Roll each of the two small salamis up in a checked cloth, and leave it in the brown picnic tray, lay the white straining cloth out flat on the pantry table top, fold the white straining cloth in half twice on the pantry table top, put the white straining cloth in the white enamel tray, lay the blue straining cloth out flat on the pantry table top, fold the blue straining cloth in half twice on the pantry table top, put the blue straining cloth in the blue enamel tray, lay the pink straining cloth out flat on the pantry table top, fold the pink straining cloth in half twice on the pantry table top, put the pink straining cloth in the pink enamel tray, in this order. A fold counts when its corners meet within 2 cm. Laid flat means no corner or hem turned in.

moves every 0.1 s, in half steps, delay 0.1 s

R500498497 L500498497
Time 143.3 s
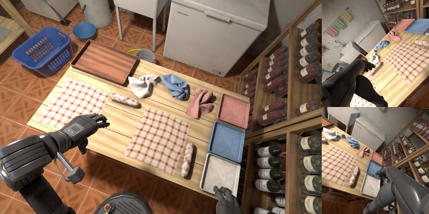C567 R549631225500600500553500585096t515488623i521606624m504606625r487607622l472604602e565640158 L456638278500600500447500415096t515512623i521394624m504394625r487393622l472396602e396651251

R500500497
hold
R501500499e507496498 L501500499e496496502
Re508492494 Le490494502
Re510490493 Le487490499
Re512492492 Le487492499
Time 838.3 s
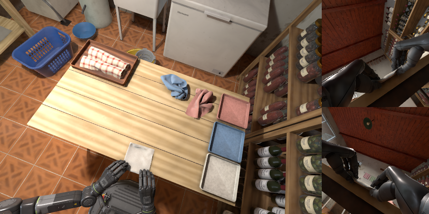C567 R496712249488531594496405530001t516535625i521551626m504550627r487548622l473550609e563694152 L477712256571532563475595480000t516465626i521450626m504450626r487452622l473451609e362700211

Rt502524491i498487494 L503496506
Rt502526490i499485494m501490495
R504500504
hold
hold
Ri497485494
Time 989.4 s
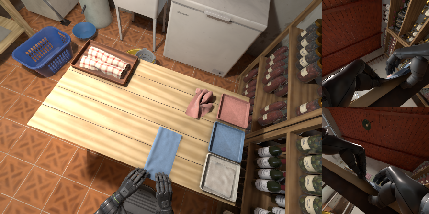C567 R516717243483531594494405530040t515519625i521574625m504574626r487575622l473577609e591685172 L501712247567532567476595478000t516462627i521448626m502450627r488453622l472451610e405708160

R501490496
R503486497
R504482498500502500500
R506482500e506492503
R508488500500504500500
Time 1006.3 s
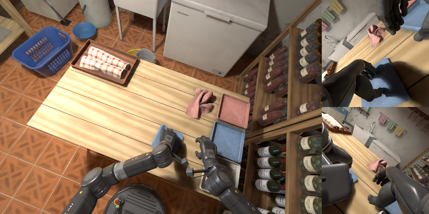C567 R564692278496597525514476596040t515519624i521574626m504574625r488575622l473577609e608632179 L531710288500600503459503409040t515481624i521426625m504426626r487425622l472423610e449687239

R492500476504500498500 L493502490
R490500466507498498500 L486500476
R491500462508496497500 L483500460500498500500
R491500462508496494500 L480500451t500501500
R490500464507496495500 L480500451500496500500t500502500
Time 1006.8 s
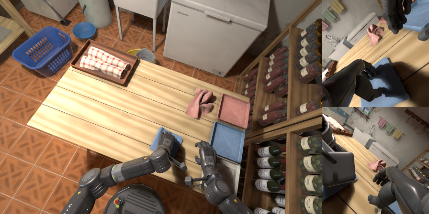C567 R563692271497595530511471595040t515519624i521574626m504574625r488575622l473577609e610634175 L529711283500600504460503408039t515480624i521426625m504426626r487425622l472423610e446688238

R490500464507494495500e510504474 L478500453
R490500464508494497500 L480500454
R490500464508494497500 L480500454500498500500
R489500462507496495500 L480500451499496501500t500503501
R489502462507494495500 L480498451
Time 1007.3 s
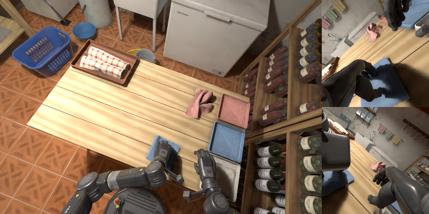C567 R561693262499593536506464593040t515519624i521574626m504574625r488575622l473577609e613637167 L524711271500600504462504407039t515480624i521426625m504426626r487425622l472423610e442694234

R490502464507494495500 L481498453500498500500
R492502471506496497500 L484498464
R494498480504498498500 L488498475500498500500e491502495
hold
L496500496t500501500
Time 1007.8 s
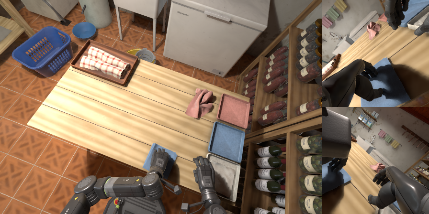C567 R560693255500591541502459591040t515519624i521574626m504574625r488575622l473577609e615640161 L520710262500600504464503407041t515482625i521426625m504426626r487425622l472423610e440697231

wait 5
R497498500 Lt500500499
hold
hold
R497498500
hold
hold
R495500493503498500500 L496498496t500500501
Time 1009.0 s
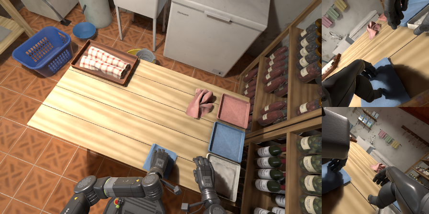C567 R560693256500591541502459591040t515519624i521574626m504574625r488575622l473577609e615640161 L520711262500600503464503407040t515481624i521426625m504426626r487425622l472423610e440696231

R492502485506498500500 L494498492
R491502475508496500500 L494498486500498500500
R489504471508496500500 L492498482
R487504469508496500500 L491498481500498500500
R486504471508496500500 L489500482
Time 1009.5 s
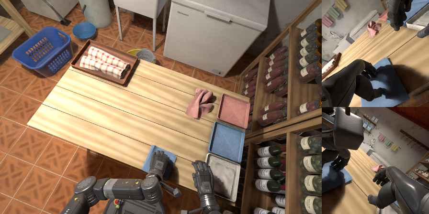C567 R558694251499589546499454589040t515519624i521574626m504574625r488575622l473577609e616642156 L519710259500600503465503406040t515481625i521426625m504426626r487425622l472423610e439697230

R486504471511494500500 L491500483500498500500
R486506471510494501500 L492498482
R489504476507496501500e501504482 L494498486
R492502485506498500500 L495498490
R495500493
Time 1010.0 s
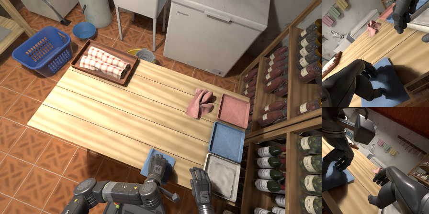C567 R555695244497585553496447585040t515519624i521574626m504574625r488575622l473577609e616645150 L518710255499600504466503406040t515481625i521426625m504426626r487425622l472423610e439699228

hold
hold
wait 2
R484500494503498500500 L494486497504500498500
R470504486508498500500 L487472496508504497500
R458508480513498501500 L481468494514508494500
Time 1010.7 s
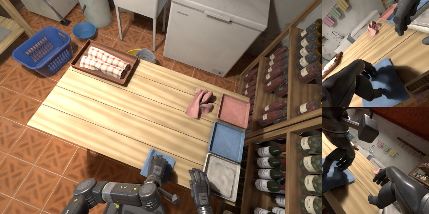C567 R554696244497584554496446584040t515519624i521574626m504574625r488575622l473577609e616646149 L517710254500600504466504406040t515481625i521426625m504426626r487425622l472423610e438699228

R458508480513496501500 L476470491518512489500
R465506484511496500500 L473480488521514486500
R473506488510498501500 L470490488524516486500
R475506488510498501500 L470494488524516486500
R475506488507498501500 L470494488524518486500
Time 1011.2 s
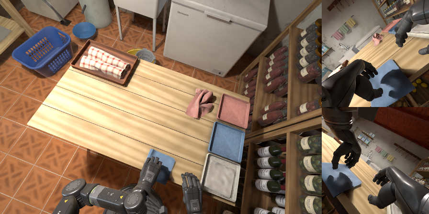C567 R546698240495578562494438578040t515519624i521574626m504574625r488575622l473577609e614653151 L512704253510597520458522412040t515481625i521426625m504426626r487425622l472423610e427699228

R477506490507498501500 L471494487522518485500e417490489
R477506490508498500500 L470494488522516485500
R477506490508498500500 L470494488522516485500
R477506490508500500500 L470496488524518486500
R477508490509500502500 L471496490524518486500
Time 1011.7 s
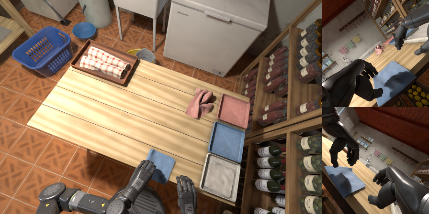C567 R539699237493573568493432573040t515519624i521574626m504574625r488575622l473577609e613658151 L505702250528588538449547428040t515481625i521426625m504426626r487425622l472423610e406697224

R476510491510498501500e489522512 L473500488522516485500
R474512490513498501500 L478506485522514482500
R470516488517498502500 L484512482522510479500
R468522487520498502500 L486518479523508478500
R467524489523498502500 L488520478523508478500e463500449
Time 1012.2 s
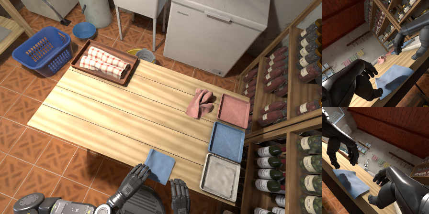C567 R532702234492564576493423564040t515519624i521574626m504574625r488575622l473577609e609666154 L500702246545574550450568446040t515481625i521426625m504426626r487425622l472423610e388693215

R467524489523500502500 L489524476523508478500e470500453
R467524489521500503500 L491524481523508478500
R467524489521500503500 L491524481523508478500
R468526490523498502500 L491526481522508479500
R469532496524498503500 L496532483520508478500
